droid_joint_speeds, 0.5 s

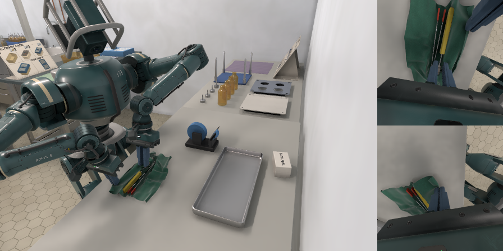R joints 73 63 -76 131 93 -81 -39, 325 -173 904, -7 27 -96, -97 -26 0, 2. L joints 109 10 -109 111 -82 59 24, 345 -59 918, 5 -19 -98, -96 -26 0, 12. Torso joints 354. Base. Camera 933 -485 1440, -57 67 -48, 77 63 -5

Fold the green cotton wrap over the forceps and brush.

[0.00, 0.00, 0.00, 0.00, 0.00, 0.00, 0.00, 0.98, -0.04, -0.05, -0.02, -0.04, -0.03, -0.02, 0.02, 0.91, 0.000, 0.000, 0.000, 0.000]
